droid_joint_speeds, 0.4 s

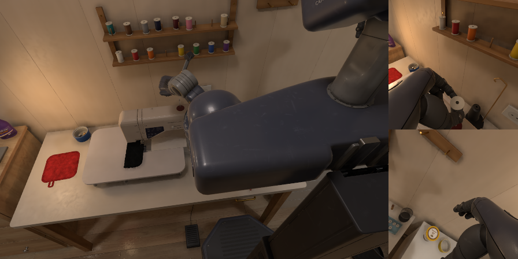R joints 53 86 -30 90 62 -115 16, 488 -347 1378, 0 0 -100, 100 0 0, 96, tips 15 -12 123, 21 106 124, 4 106 125, -13 107 122, -28 104 102. L joints -43 39 66 120 -23 -81 29, 519 282 1169, 53 -31 -79, -51 -86 -1, 12, tips 16 -28 124, 16 -65 126, 7 -45 63, -10 -43 56, -22 -42 51. Torso joints 746. Base. Camera -203 277 1749, 64 -5 -77, -13 -99 -4

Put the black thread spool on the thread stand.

[0.00, 0.00, 0.00, 0.00, 0.00, 0.00, 0.00, 0.00, 0.000, 0.000, 0.000, 0.000, 0.000, 0.000, 0.000, 0.000, 0.000, 0.000, 0.000, 0.000, 0.000, 0.000, 0.000, -0.08, -0.08, 0.05, -0.02, 0.03, 0.08, 0.07, 1.00, 0.000, 0.000, 0.000, 0.000, 0.000, 0.000, 0.000, 0.000, 0.000, 0.000, 0.000, 0.000, 0.000, 0.000, 0.000, 0.000, 0.000, 0.000, 0.000]
